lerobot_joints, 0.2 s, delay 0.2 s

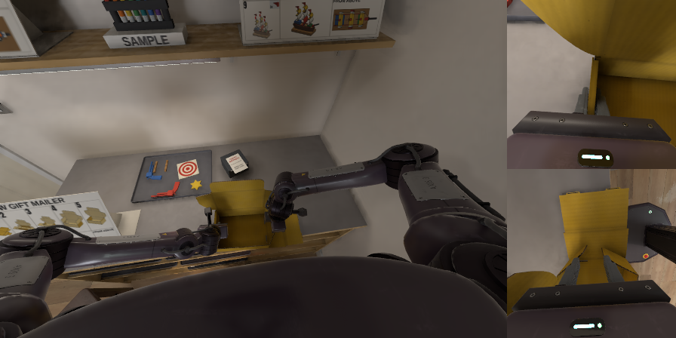R joints 66 38 -109 107 -60 -32 69, 336 -130 878, 8 -1 -100, -100 6 -8, 45. L joints 47 41 -112 103 -1 -60 -77, 377 117 831, 53 0 -85, -6 -100 -4, 11. Torso joints 889. Base. Head -9 54. Camera 118 -9 1590, 58 -9 -81, -15 -99 0
{"right_j1.pos": 65.6, "right_j2.pos": 37.5, "right_j3.pos": -109.5, "right_j4.pos": 107.3, "right_j5.pos": -60.3, "right_j6.pos": -32.3, "right_j7.pos": 68.8, "right_grip.pos": 41, "left_j1.pos": 46.7, "left_j2.pos": 40.6, "left_j3.pos": -111.9, "left_j4.pos": 103.1, "left_j5.pos": -0.8, "left_j6.pos": -60.3, "left_j7.pos": -77.1, "left_grip.pos": 10, "t1.pos": 888.6, "forward.pos": 0.0, "left.pos": 0.0, "turn_left.pos": 0.0, "pan.pos": -8.6, "tilt.pos": 54.4}

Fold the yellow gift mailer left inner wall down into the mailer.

{"right_j1.pos": 65.7, "right_j2.pos": 37.6, "right_j3.pos": -109.4, "right_j4.pos": 107.9, "right_j5.pos": -60.6, "right_j6.pos": -32.8, "right_j7.pos": 69.3, "right_grip.pos": 42, "left_j1.pos": 47.7, "left_j2.pos": 40.3, "left_j3.pos": -113.4, "left_j4.pos": 103.6, "left_j5.pos": -0.3, "left_j6.pos": -61.3, "left_j7.pos": -76.6, "left_grip.pos": 8, "t1.pos": 887.3, "forward.pos": 0.3, "left.pos": -0.4, "turn_left.pos": -0.1, "pan.pos": -8.6, "tilt.pos": 54.4}
